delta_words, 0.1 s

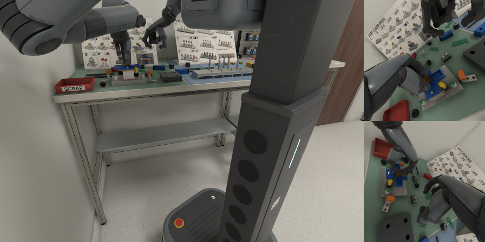R -119 117 917, -1 100 0, -92 -1 40, 21, tips 17 21 108, 26 72 109, 6 44 75, -13 40 67. L -237 161 835, 1 100 -1, 29 -1 -96, 13, tips 17 -34 123, 25 -63 125, 6 -64 124, -13 -40 62. Base. Camera 1104, 0 48 88, 100 -1 0

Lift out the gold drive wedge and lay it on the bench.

R right 0 close 1t500501500i500500500m500500500r500500500 L up 6 close 13t503478491i499514495m500511496r500500497 B500500500
